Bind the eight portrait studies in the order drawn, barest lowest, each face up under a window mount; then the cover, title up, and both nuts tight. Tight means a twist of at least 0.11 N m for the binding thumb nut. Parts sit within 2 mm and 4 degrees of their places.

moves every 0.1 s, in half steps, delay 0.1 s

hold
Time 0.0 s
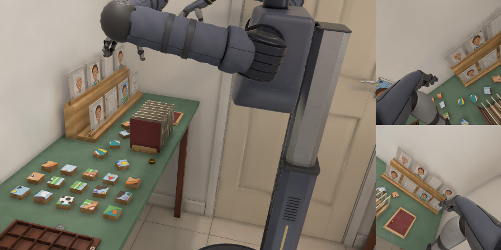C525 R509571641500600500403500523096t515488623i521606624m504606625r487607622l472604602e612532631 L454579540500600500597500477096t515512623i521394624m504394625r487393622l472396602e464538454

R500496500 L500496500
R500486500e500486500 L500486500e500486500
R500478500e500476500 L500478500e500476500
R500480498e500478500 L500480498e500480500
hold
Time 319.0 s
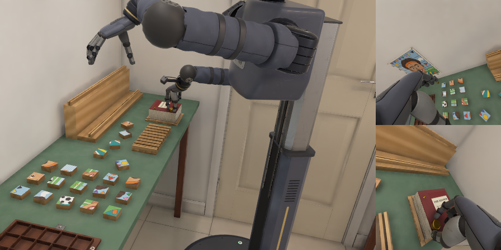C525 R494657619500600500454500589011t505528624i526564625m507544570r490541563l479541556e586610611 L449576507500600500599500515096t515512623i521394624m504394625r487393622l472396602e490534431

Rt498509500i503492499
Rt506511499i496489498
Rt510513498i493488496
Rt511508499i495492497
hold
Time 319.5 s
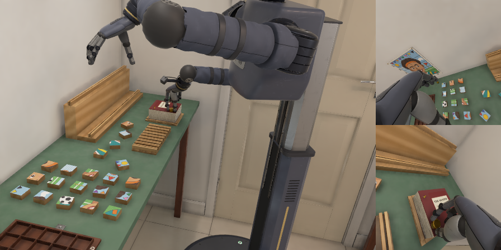C525 R494657618500600500454500589000t504535624i527555625m507544570r490541563l479541556e586610611 L449576507500600500599500515096t515512623i521394624m504394625r487393622l472396602e490534431

Ri496493497
Rt511508498
Ri495493497
Rt512509498
Rt511510497i495493496
Rt508510497
Ri497493497
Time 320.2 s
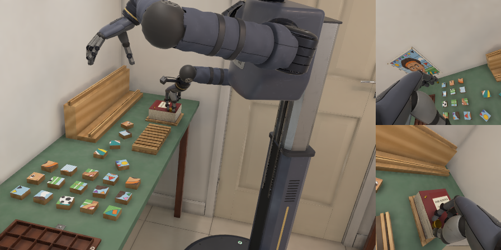C525 R494657618500600500454500589003t509533624i523557624m507544570r490541563l479541556e585610611 L448576507500600500599500515096t515512623i521394624m504394625r487393622l472396602e490534431

Rt500498500i500504501
Rt498496500i501507501
Rt498495500i502507501
Rt496498500i503504500
Rt494501500i505499500
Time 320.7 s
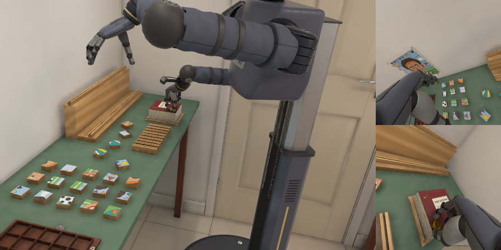C525 R494657619500600500454500589011t508528624i523564625m507544570r490541563l479541556e586610611 L449576507500600500599500515096t515512623i521394624m504394625r487393622l472396602e490534431

Rt493504500i506496500
Rt494505500i506495500
Rt499506499i502494499
Rt505509499i497492498
Rt510512499i493488497
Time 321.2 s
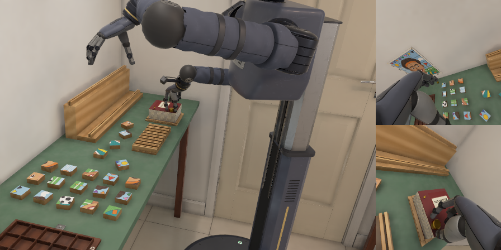C525 R494657619500600500454500589002t501534624i531558625m507544570r490541563l479541556e586610611 L448576507500600500599500515096t515512623i521394624m504394625r487393622l472396602e490534431

Rt512508499
Ri495493498
hold
hold
Ri497493497
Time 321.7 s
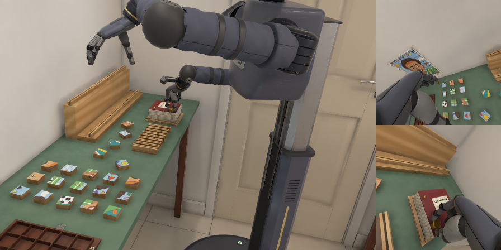C525 R494657618500600500454500589001t503535624i525556625m507544570r490541563l479541556e586610611 L448576507500600500599500515096t515512623i521394624m504394625r487393622l472396602e490534431

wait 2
Ri497493497
hold
Rt508511498i496491496
Rt505507499i498495498
Rt500501500i502502500
Rt498497500i504505500
Rt501495500i502506500
Rt505494500i496507500
Rt510494500i491506500
Rt511495500i489505500
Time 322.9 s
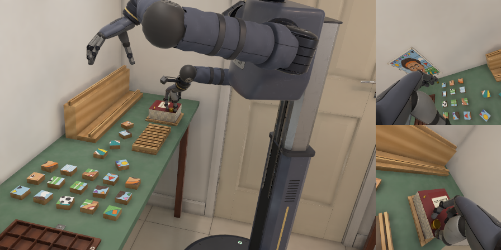C525 R494657619500600501454500589010t505530624i525564625m507544570r490541563l479541556e586610611 L448576507500600500599500515096t515512623i521394624m504394625r487393622l472396602e490534431

Rt499501500i501499500
Rt501500501i497501501m500499503r500500502l500499501
Rt504499501i497501501m499499504l500498503
Rt506497500r500500502
R500500500500510500500t503495500i497504500r500500502l500500502
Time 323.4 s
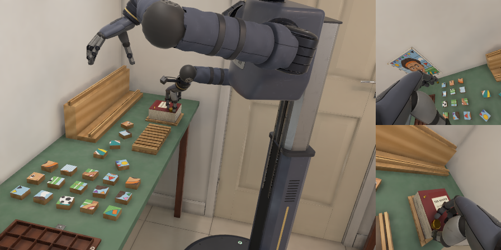C525 R494657619500600500454500589014t513527625i517568626m506543573r490541565l479539558e586610611 L449576507500600500599500515096t515512623i521394624m504394625r487393622l472396602e490534431

R500500500500526500500l500500501
R500502498500524500500e479522479
R500502498500512500500
R500500500
hold
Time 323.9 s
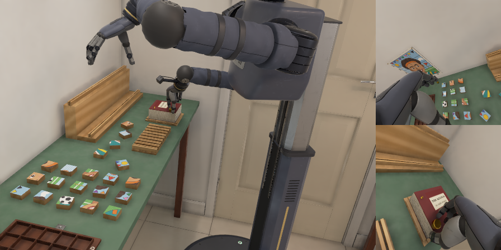C525 R494657618500600500468500595020t514522625i515571626m506543574r490541566l479539560e583614608 L448576507500600500599500515096t515512623i521394624m504394625r487393622l472396602e490534431

hold
Rt501503500i500498500
Rt501507500i500494500
hold
Rt500506500i500494500
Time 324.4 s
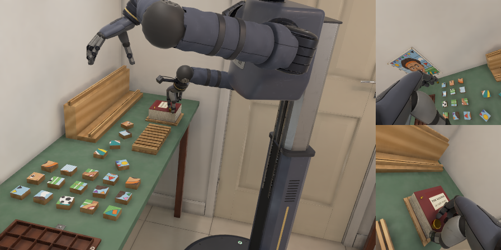C525 R494657618500600500467500595014t515527625i515568626m506543574r490541566l479539560e582614608 L448576507500600500599500515096t515512623i521394624m504394625r487393622l472396602e490534431

Rt500505500i500494500
Rt499505500i500494500
Rt500503499i500495499
Rt500507497i501492497m500500498r500500498l500500498
Rt501511496i502488495m500500497r500500497l501500497
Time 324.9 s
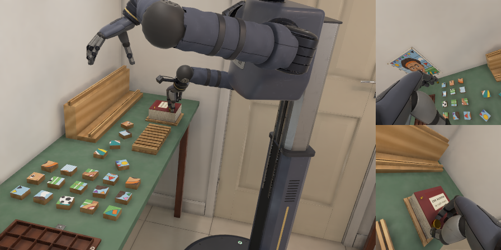C525 R494657619500600500467500595008t515531625i515564626m506544574r490541566l479539559e582614608 L448576507500600500599500515096t515512623i521394624m504394625r487393622l472396602e490534431

Rt500508497i501491497
Rt500505499i500495499m500500497r500500497l501501497
Rm500500497r500500497
Rm500500497
Rm500500497r500501498l500501499
hold
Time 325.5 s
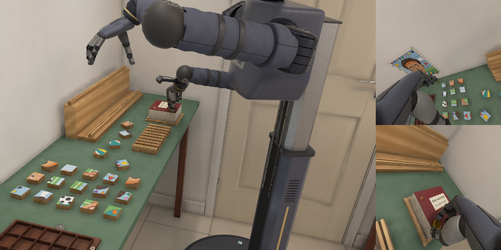C525 R494657618500600500467500595008t515531624i515564626m506544568r490541560l479540555e582614608 L448576507500600500599500515096t515512623i521394624m504394625r487393622l472396602e490534431

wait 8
Rt501510497i502490497m500500501r500500501l500500501
Rt500499500i500501500m500500502r500500502
Rt499495500i500505500m500500503r500500503l500500502
Rt495496500i503504500m500500503l500500502
Rt490499500i509501500m500500503r500500502l501500502
Rt487504500i513496500r500500502l501500502
Rt488506500i512494500m500500502
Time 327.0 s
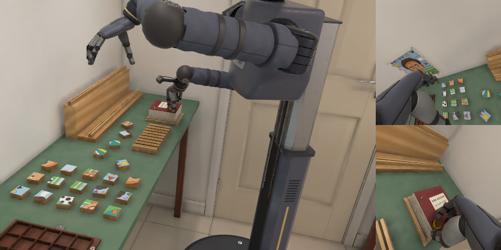C525 R494657618500600500467500595013t508527624i522567626m506544571r490541564l479541557e583614608 L449576507500600500599500515096t515512623i521394624m504394625r487393622l472396602e490534431

Rt495508500i505493500
Rt504511499i498490498r500500501l500500501
Rt509513499i493487497
Rt511509499i494491497m500500501
Rt511508499r500500501
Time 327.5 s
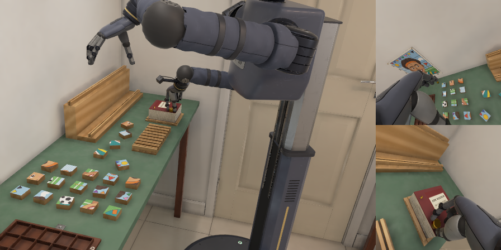C525 R494657618500600500467500595000t502536625i527556625m506544573r490541565l479540559e583614608 L449576507500600500599500515096t515512623i521394624m504394625r487393622l472396602e490534431

Ri496493497l500500501
Rt511508498i496493497
Rt511509497i495493497
Rt511510497i495493497
Rt511511496i495493497m500501501
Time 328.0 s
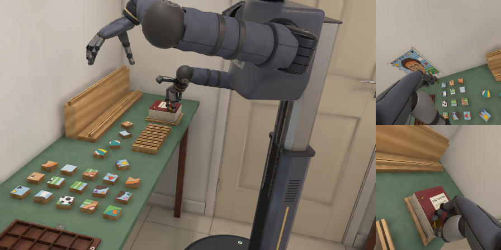C525 R494657618500600500467500594002t508533625i523558625m506544574r490541566l479540560e582614608 L448576507500600500599500515096t515512623i521394624m504394625r487393622l472396602e490534431

Ri495493497
hold
Rt502498500i496505501
Rt499493500i498510501
Rt498491500i498511501r500500501
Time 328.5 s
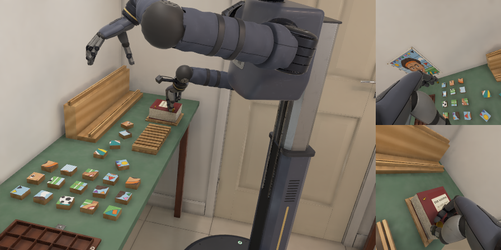C525 R493657618499600500467500594003t517533624i517558625m506545575r490541566l479540560e582614608 L448576507500600500599500515096t515512623i521394624m504394625r487393622l472396602e490534431

Rt496494500i501508501
Rt492498500i507502500
Rt487503500i512497500
Rt487507500i513494500
Rt492508500i507493500
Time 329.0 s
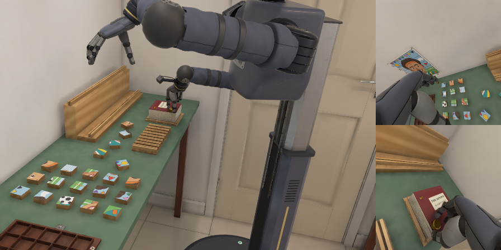C525 R494657619500600500467500595012t505528624i525566626m506545575r490541567l479540560e583614608 L448576507500600500599500515096t515512623i521394624m504394625r487393622l472396602e490534431

Rt501510500i500491499
Rt508512499i495488497
Rt510513498i493488496
Rt511508499i496493498
Ri496494498
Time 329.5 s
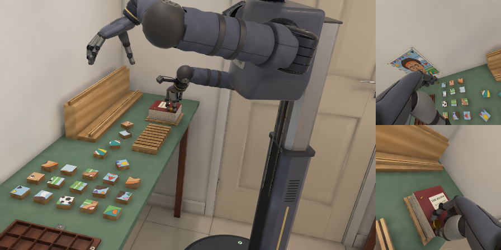C525 R494657618500600500467500595000t503536624i526556625m506545575r490541567l479540560e583614608 L449576507500600500599500515096t515512623i521394624m504394625r487393622l472396602e490534431

Ri496494498
Rt510509498
Rt510510497i496494497
Rt510510497i496494497
Ri496493497
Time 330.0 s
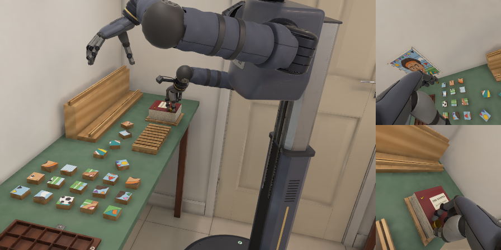C525 R494657618500600500467500594003t508533625i523558625m506545575r490541567l479540560e582614608 L448576507500600500599500515096t515512623i521394624m504394625r487393622l472396602e490534431

Rt509511496i496493497
hold
Rt503497500i498506501
Rt499494500i500509501
Ri501510501
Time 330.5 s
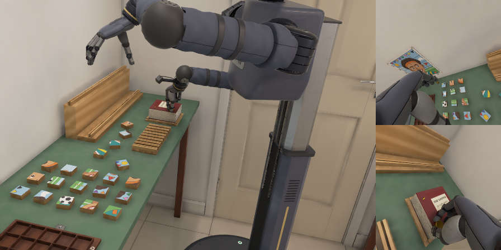C525 R493657618499600500467500594005t514532624i519560625m506545575r490541567l479540560e582614608 L448576507500600500599500515096t515512623i521394624m504394625r487393622l472396602e490534431

Rt493497500i504504500
Rt491502500i507499500
Rt490505500i509495500
Rt493507500i507494500
Rt499508500i502493500
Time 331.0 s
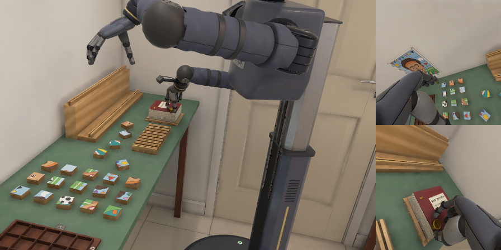C525 R494657619500600500467500595009t501530625i528564626m506545575r490541567l479540560e583614608 L448576507500600500599500515096t515512623i521394624m504394625r487393622l472396602e490534431

Rt506511499i496490498
Rt510513498i494487496
Rt511509499i495492497
Ri496493498
Rt510507499
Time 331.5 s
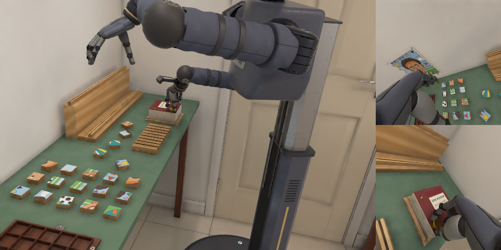C525 R494657618500600500467500595000t503535625i526557625m506545575r490541567l479540560e583614608 L449576507500600500599500515096t515512623i521394624m504394625r487393622l472396602e490534431

Rt510508499i497493498
Ri497493497
Rt509509498
Ri497494497
hold
Rt508510498i497494498
Rt499500500i500504501
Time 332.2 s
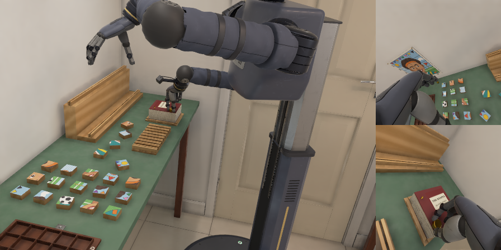C525 R494657618500600500467500594003t507533625i524558625m506545575r490541567l479540560e582614608 L448576507500600500599500515096t515512623i521394624m504394625r487393622l472396602e490534431

Rt497498500i502506501
Rt496497499i503506500
Rt496498499i503503500
Rt496500499i503500500
Rt496502500i504498500
Rt497503500
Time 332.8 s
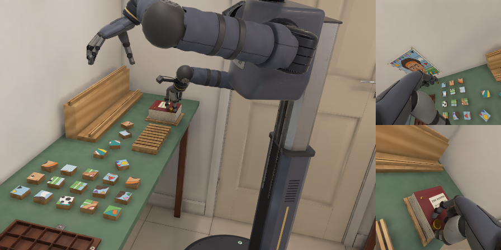C525 R494657619500600500467500595008t501531624i528563626m506545575r490541567l479540560e583614608 L448576507500600500599500515096t515512623i521394624m504394625r487393622l472396602e490534431

Rt500505500i501496499
Rt505508500i496492499
Rt509511499i493488497
Rt511512498i494489497
Rt511508499i496493498
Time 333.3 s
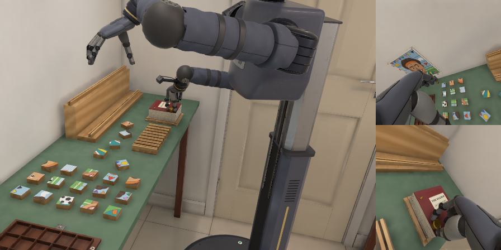C525 R494657618500600500467500595000t502537624i526556625m506545575r490541567l479540560e583614608 L449576507500600500599500515096t515512623i521394624m504394625r487393622l472396602e490534431

Ri497494498
hold
hold
Rt510508499
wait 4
Rt503509498i499495498
Rt497502499i502501499
Rt494499499i504505500
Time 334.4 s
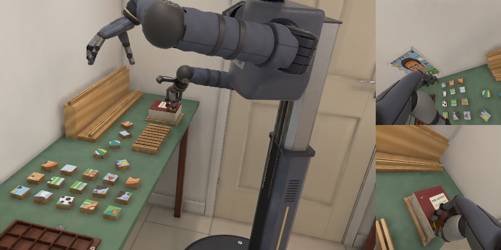C525 R494657618500600500467500594002t505534625i526557625m506545575r490541567l479540560e583614608 L449576507500600500599500515096t515512623i521394624m504394625r487393622l472396602e490534431

Rt497497500i502506501
Rt503495500i497508501
Rt510494500i490507500
Rt513495500i488505500
Rt499501500i501499500
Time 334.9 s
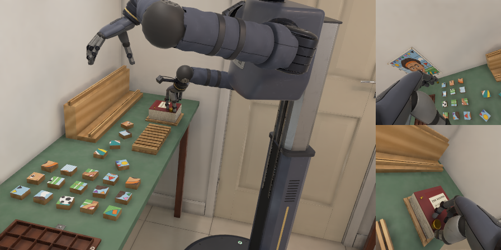C525 R494657619500600500467500595012t508529625i522567626m506545575r490541567l479540560e582614608 L448576507500600500599500515096t515512623i521394624m504394625r487393622l472396602e490534431

Rt501499500i498500500m500499500
Rt504498500i497501500r500499499l500499500
hold
Ri497501500l500499500
Rt501507500i498495500
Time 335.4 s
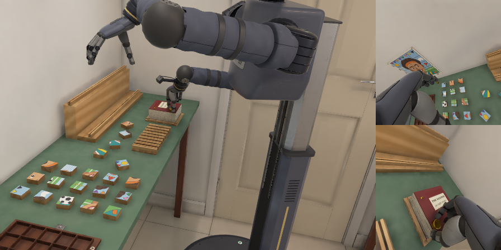C525 R494657618500600500467500595015t514526625i517568626m506544575r490541566l479540560e582614608 L448576507500600500599500515096t515512623i521394624m504394625r487393622l472396602e490534431

Rt500507500
Ri500493500
Rt500501499
Rt501506498i501493498m500500499r500500499l500500499
Rt501511497i501490497m500500497r500500497l500500497
Rl501500497
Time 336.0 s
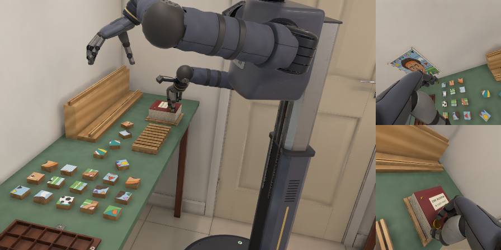C525 R494657619500600500467500595008t515530625i515563626m506544574r490540566l479539559e582614608 L448576507500600500599500515096t515512623i521394624m504394625r487393622l472396602e490534431

Rm500500497r500500497
Rm500500497r499500497l501501498
Rt500508498i501492498m500500497l500500498
Rt500506499i501494499m500500497r500500497l500500498
Rm500500497r500501498l500501498
Rl500501499
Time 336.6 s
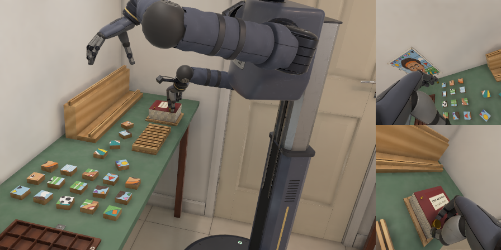C525 R494657618500600500467500595008t515531625i515563626m506544569r490540560l479540555e582614608 L448576507500600500599500515096t515512623i521394624m504394625r487393622l472396602e490534431

Ri501494498m500500499r500501500
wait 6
Rt501504499i501496499m500500501r500500501l500500501
Rt500496500i500504500m500500502r500500502l500500502
Rt498495500i501505500m500500503r500500503
Rt493497500i506503500m500500503r500500503l500500502
Rt488502500i511498500m500500503
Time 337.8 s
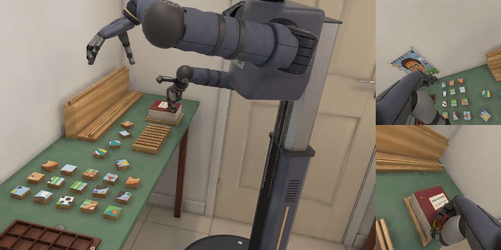C525 R494657618500600500467500595014t514527625i516567626m506544570r490541562l478541556e582614608 L449576507500600500599500515096t515512623i521394624m504394625r487393622l472396602e490534431

Rt487506500i513494500r500500502l501499502
Rt491508500i509493500m500500502
Rt498508500i502493500
Rt505510499i496491498r500500501l500500501
Rt508510499i494490497
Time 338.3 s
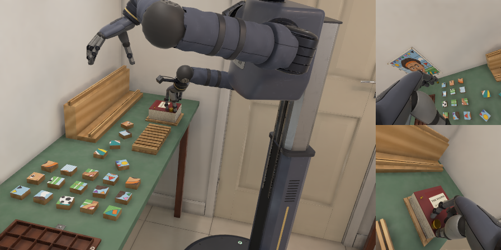C525 R494657618500600500467500595002t500535625i530560626m506544573r490541565l479540558e583614608 L449576507500600500599500515096t515512623i521394624m504394625r487393622l472396602e490534431

Rt509506500i496494498m500500501r500500501
Rt509505500i497496499
Rt509504499i496496498
Rt510505499i495496498r500500501l500500501
Rt511505499i494496498
